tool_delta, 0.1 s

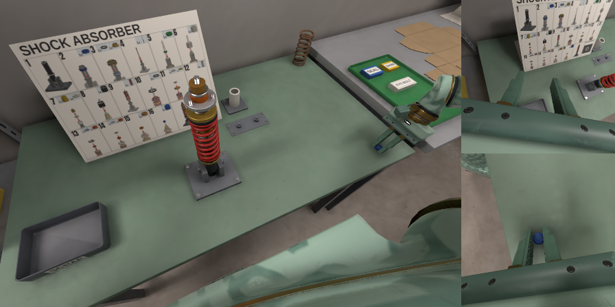R 480 528 370, -32 94 -15, -41 1 91, 17. L -423 175 175, 7 71 70, 100 -1 -9, 43. Camera 544, 0 84 55, 100 0 0

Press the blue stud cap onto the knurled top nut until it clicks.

R500500499500500500483 L500500500
